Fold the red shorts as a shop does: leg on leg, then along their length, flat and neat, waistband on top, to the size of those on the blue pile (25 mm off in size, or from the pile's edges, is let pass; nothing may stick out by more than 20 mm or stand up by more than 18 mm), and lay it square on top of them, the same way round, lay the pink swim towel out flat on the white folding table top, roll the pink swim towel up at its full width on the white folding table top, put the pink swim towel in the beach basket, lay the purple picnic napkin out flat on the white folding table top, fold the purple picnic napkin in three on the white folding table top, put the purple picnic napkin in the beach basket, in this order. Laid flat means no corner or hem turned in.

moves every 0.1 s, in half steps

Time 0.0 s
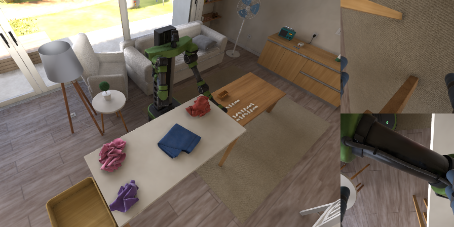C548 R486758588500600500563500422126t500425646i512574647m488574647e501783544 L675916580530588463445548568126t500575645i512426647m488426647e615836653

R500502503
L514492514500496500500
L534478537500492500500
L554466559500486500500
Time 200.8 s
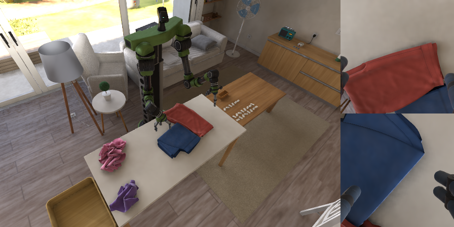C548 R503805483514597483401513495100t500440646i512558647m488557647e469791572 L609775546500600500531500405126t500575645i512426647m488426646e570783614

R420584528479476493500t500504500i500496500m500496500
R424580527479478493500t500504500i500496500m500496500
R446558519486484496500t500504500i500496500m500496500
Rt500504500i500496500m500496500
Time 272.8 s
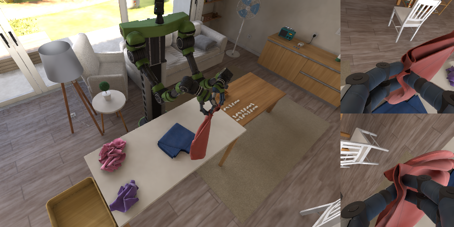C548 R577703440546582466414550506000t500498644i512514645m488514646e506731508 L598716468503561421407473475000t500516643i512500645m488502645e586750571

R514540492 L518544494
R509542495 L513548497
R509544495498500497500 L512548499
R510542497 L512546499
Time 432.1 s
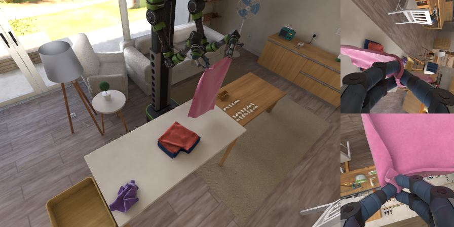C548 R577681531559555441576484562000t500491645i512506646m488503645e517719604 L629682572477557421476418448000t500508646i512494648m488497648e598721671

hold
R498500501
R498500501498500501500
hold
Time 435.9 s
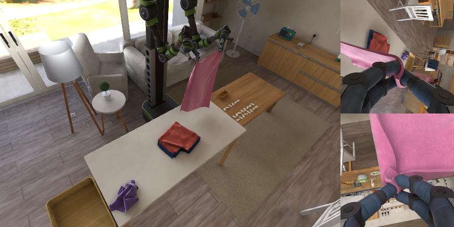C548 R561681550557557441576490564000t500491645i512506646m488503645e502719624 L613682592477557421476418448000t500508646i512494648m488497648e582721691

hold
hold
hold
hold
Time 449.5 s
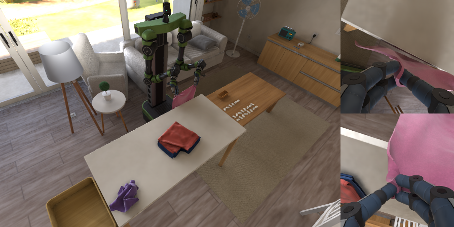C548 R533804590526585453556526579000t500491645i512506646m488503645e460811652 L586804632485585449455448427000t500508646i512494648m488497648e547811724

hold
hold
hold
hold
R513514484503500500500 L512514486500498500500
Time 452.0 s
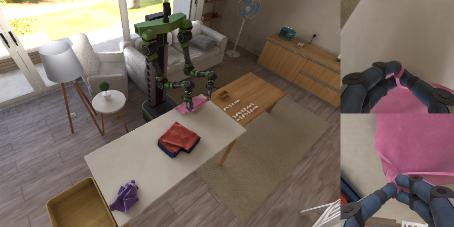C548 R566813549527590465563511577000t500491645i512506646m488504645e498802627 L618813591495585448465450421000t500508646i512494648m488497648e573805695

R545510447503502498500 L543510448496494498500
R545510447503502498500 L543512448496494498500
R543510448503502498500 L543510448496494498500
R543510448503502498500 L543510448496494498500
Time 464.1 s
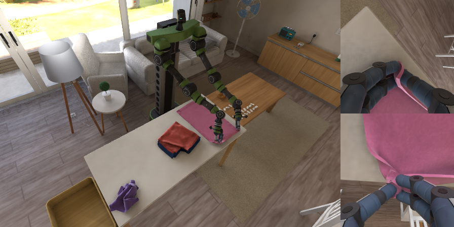C548 R627823469529591470566504575000t500490644i512507646m488507645e559758556 L681831509512579439477443421000t500508646i512494648m488497648e628772622

R497494502t500478501i500524501m500526502
R498494504t500479501i500523501m500522501
R498494504t500489500i500512500m500511500
R497490505
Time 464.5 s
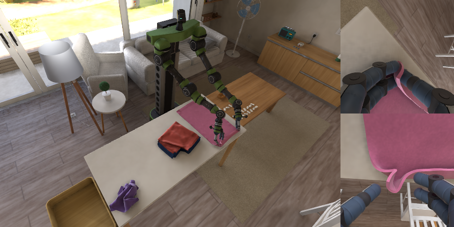C548 R627822469529591470566504575045t500468645i512531647m488530647e558758557 L681831509512579439477443421000t500508646i512494648m488497648e628772622

R495484507
R493480508
R492478509i500499500
R492478509
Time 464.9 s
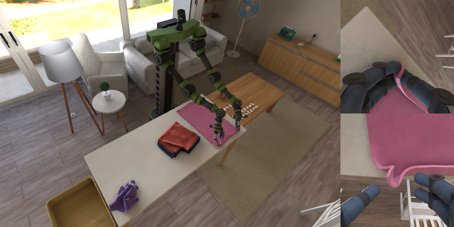C548 R626819470529591469566504575045t500468645i512531647m488531647e557762558 L681831509512579439477443421000t500508646i512494648m488497648e628772622

R490476510
R484462518
R473448527501500502500
R465438533504500502500
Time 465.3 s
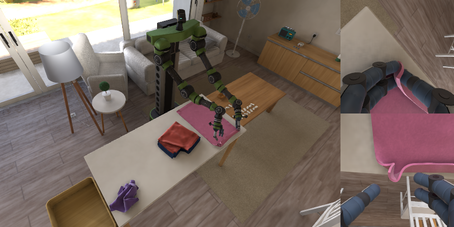C548 R623812473529591470566504575045t500468645i512530647m488531647e555768560 L681831509512579439477443421000t500508646i512494648m488497648e628772622

R460434534505500503500
R460432534
R460430534504500505500
R460430534
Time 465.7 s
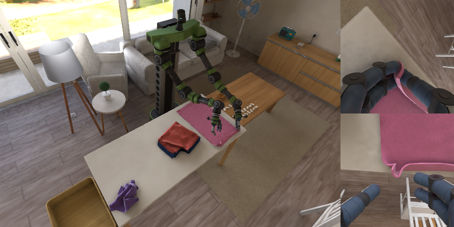C548 R618803477528592471566503575045t500468645i512530647m488531647e551774563 L681831509512579439477443421000t500508646i512494648m488497648e628772622

R464434531504500505500
R473454524
hold
hold
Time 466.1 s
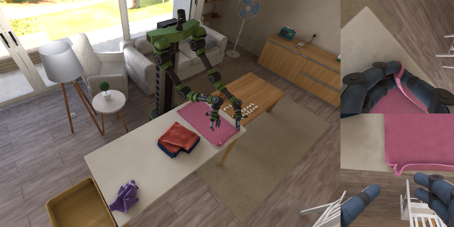C548 R613794481526593473566503575045t500468645i512530647m488531647e550776564 L681831509512579439477443421000t500508646i512494648m488497648e628772622

hold
hold
L498498501t500482491i500513493
L498496501t500490494i500507495m500507495
L501494502t500504498i500494498m500492498
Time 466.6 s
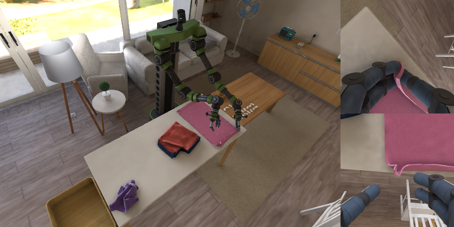C548 R613794481526593473566503575045t500468645i512530647m488531647e550776564 L681831509512579439477443421000t500508646i512494647m488496647e628772622

L501494502t500514499i500485499m500484499
L503494500t500517501i500484500m500481500
L502494499t500514501i500487501m500484500
L500494500t500506500i500494500m500491500
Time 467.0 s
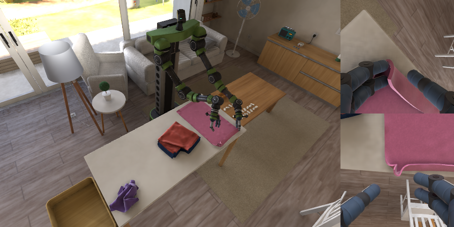C548 R613794481526593473566503575045t500468645i512530647m488531647e550776564 L682830508512579439477443421027t500523645i512478647m488480646e628772622

L501496502t500501500m500493500
L505496506m500495501
L510494510
L514494512
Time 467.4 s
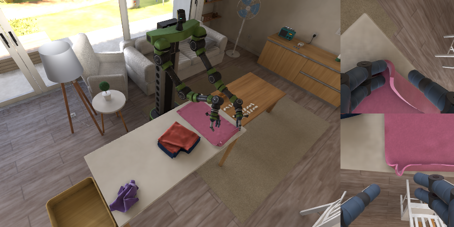C548 R613794481526593473566503575045t500468645i512530647m488531647e550776564 L683829509512579439477443421029t500523645i512478646m488476646e629772622

L514494512m500498501
L514494512
L514494512m500501500
L515488516m500502500
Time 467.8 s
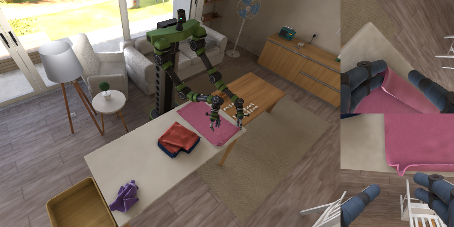C548 R613794481526593473566503575045t500468645i512530647m488531647e550776564 L685828510512579439477443421030t500523645i512478646m488475647e630772623

L515484519m500503500
L515480522
L515478522
L516478523
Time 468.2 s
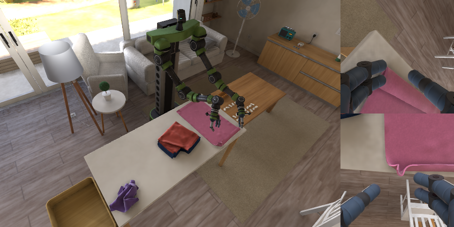C548 R613794481526593473566503575045t500468645i512530647m488531647e550776564 L688825514512579439477443421029t500523645i512478646m488478647e630774626

L513478526501500502500
L500468536502498503500
L487456551505498503500
L474448564507496505500
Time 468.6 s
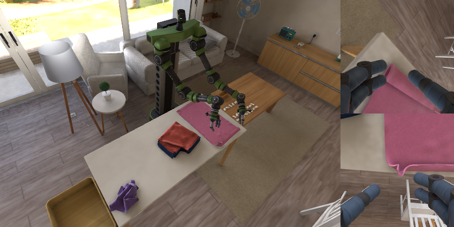C548 R613794481526593473566503575045t500468645i512530647m488531647e550776564 L688819519511580441478444420028t500523645i512478646m488478647e628779630

L471444569509496505500
L469444570511494507500
L471444569511494507500
L471444569509494508500
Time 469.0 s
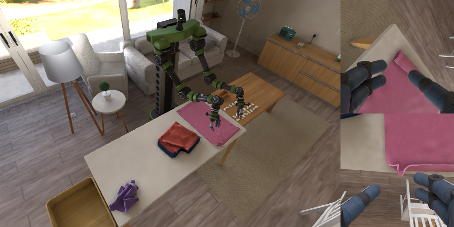C548 R613794481526593473566503575045t500468645i512530647m488531647e550776564 L683810531510583445483447417028t500523645i512478646m488478647e623788638

L469444568509496508500
L469444568509496508500
L470448565508496507500
L479462547
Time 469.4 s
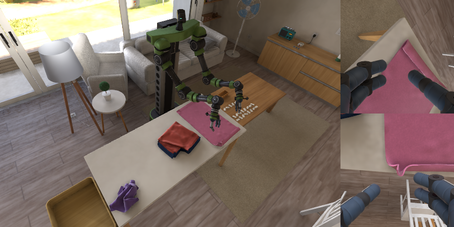C548 R613794481526593473566503575045t500468645i512530647m488531647e550775564 L679801541508586449487450414028t500523645i512478646m488478647e620793643

L487480528504498502500
hold
hold
hold
hold
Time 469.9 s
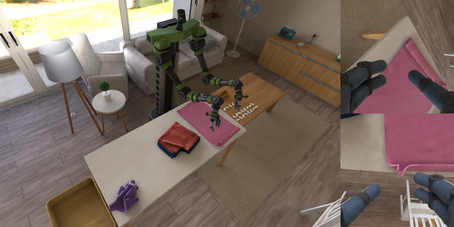C548 R613794481526593473566503575045t500468645i512530647m488531647e550775564 L678799544508587451488452413028t500523645i512478646m488478647e619794644

L498498501
R498498501e503498495 Le507498492
Re507502492 Le510504490
Re508508491 Le511512489
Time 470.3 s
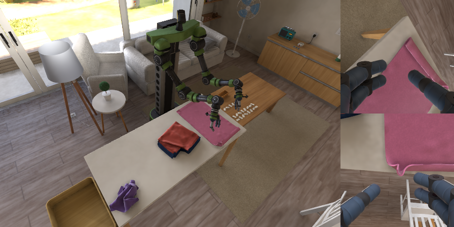C548 R613794481526593473566503575045t500468645i512530647m488531647e550776564 L678799544508587451488452413028t500523645i512478646m488478647e620794644

Re510512490 Le513518487
Re511518489 L500498500e516522485
Re513520487 Le518526484
Re514524486 Le518530481
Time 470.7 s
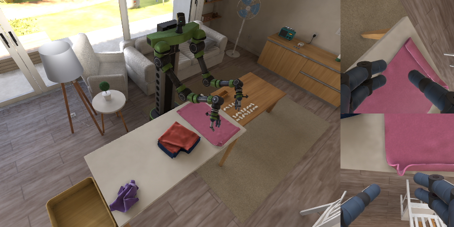C548 R613794481526593473566503575045t500468645i512530647m488531647e551779563 L678799543508587451488452413028t500523645i512478646m488478647e621798642

Re514524486 L498500501e518532481
Re516524485 Le519532480
Re516524485 Le519532480
Re516524485 Le521532478
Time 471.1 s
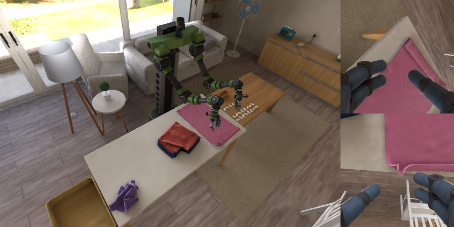C548 R613794481526593473566503575045t500468645i512530647m488531647e553785561 L678799543508587451488452413028t500523645i512478646m488478647e623804640

Re516522485 L498500501e521528478
Re514518486 Le521526481
Re513514487 Le518520484
R497502502e510510490 L498502501e516516485
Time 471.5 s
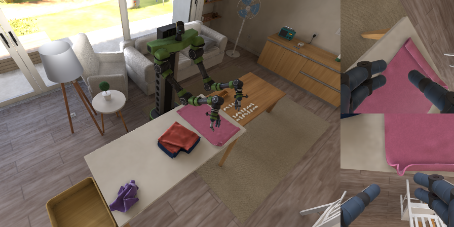C548 R613794481526593473566503575045t500468645i512530647m488531647e555789559 L678799543508587450488452413028t500523645i512478646m488478647e626810637

Re508508491 Le513512487
hold
R498502501
hold
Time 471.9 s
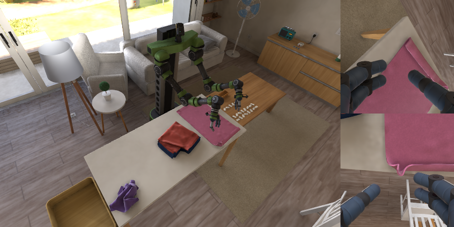C548 R613794481526593473566503575045t500468645i512530647m488531647e556791558 L678799543508587451488452413028t500523645i512478646m488478647e627812636

hold
R511526507504498486500t500493500i500507500m500507500
R523550513510496474500t500485500i500515500m500515500
R531570516514494463500t500484500i500517500m500517500
R535574518515492460500m500512500
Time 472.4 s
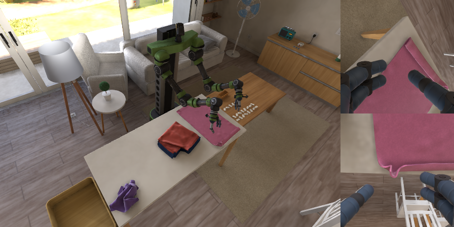C548 R616799483536590477565493576068t500456646i512542647m488542647e553795559 L678799543508587451488452413028t500523645i512478646m488478647e627812636

R536578520516492459500
R536578520515492458500
R536580520515492458500
R534578517515494460500
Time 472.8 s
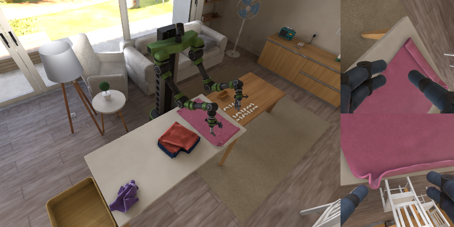C548 R623812486556582487557473577079t500451645i512548647m488547647e547803561 L678799543508587451488452413028t500523645i512478646m488478647e627812636

R527566509510496471500
R518550501506498482500
R513540494
R510536490
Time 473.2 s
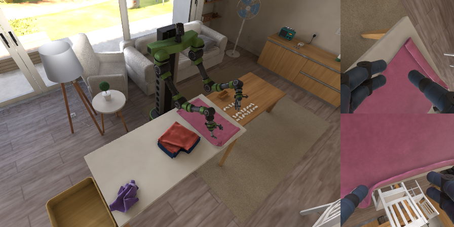C548 R627821486567574492552462577079t500451645i512548647m488548647e544807563 L678799543508587451488452413028t500523645i512478646m488478647e627812636

R510534490
R507532489
R505522493
hold
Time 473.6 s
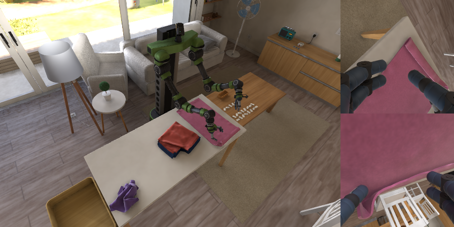C548 R628826485567574492552462577079t500451645i512548647m488548647e544807562 L678799543508587451488452413028t500523645i512478646m488478647e627812636

R500506500
hold
hold
hold
R501500494
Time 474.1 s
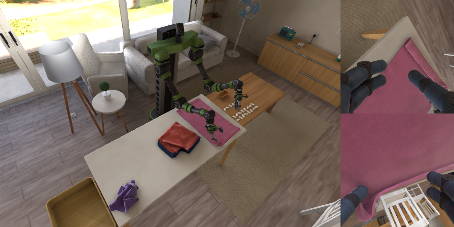C548 R629827484567574492552462577079t500451645i512548647m488548647e544807562 L678799543508587451488452413028t500523645i512478646m488478647e627812636

R503500488
R505500481
R507500479
R508500478
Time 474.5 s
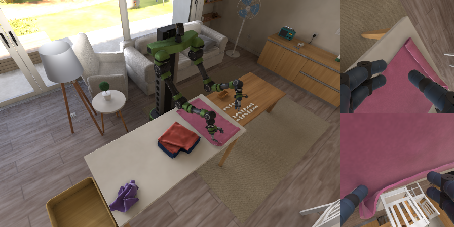C548 R629827482567574492552462577079t500451645i512548647m488548647e545805561 L678799543508587451488452413028t500523645i512478646m488478647e627812636

R508500478
R508498478
R507502479
R505500481
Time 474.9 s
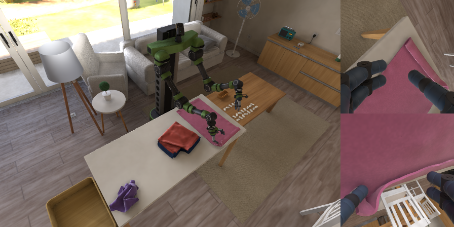C548 R631827478567574492552462577079t500451645i512548647m488548647e546801558 L678799543508587451488452413028t500523645i512478646m488478647e627812636

R502500480
R500500480
R500502480
R500500480
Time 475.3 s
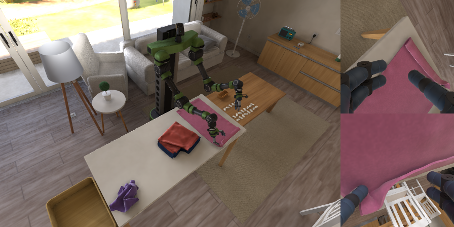C548 R631827474567574492552462577079t500451645i512548647m488548647e547798556 L678799543508587451488452413028t500523645i512478646m488478647e627812636

R498502481
R497500480
R497500480
R497500480
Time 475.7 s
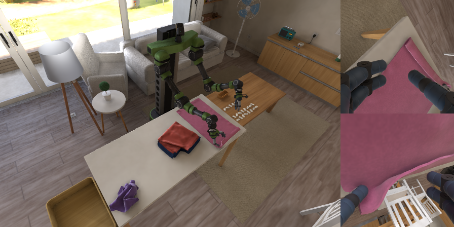C548 R631827471567574492552462577079t500451645i512548647m488548647e547795554 L678799543508587451488452413028t500523645i512478646m488478647e627812636

R497502480
R497500480
R497500480
R498502481
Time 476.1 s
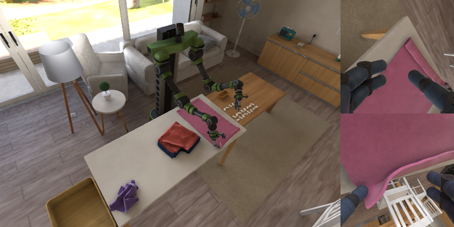C548 R631827467567574492552462577079t500451645i512548647m488548647e547792551 L678799543508587451488452413028t500523645i512478646m488478647e627812636

R498500481
R499500486
hold
hold
